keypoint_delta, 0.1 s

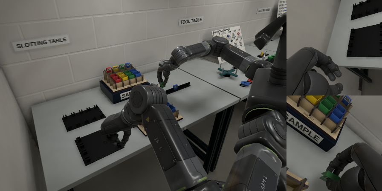R 110 499 942, -1 100 0, -54 -1 84, 8, tips 14 34 124, 24 56 126, 7 57 125, -10 42 56, -22 42 51. L -83 432 413, 0 100 0, 93 0 -36, 10, tips 15 -34 125, 24 -59 125, 6 -59 126, -10 -40 66, -21 -39 60. Base. Camera 634, -1 53 85, 100 1 0

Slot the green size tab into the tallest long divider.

R460492458494500507503500494t502514495i498492497m499493496r500500500l500500500 L500500500496500502504500498t500500500i500500500m500500500r500500500l500500500 B500500500
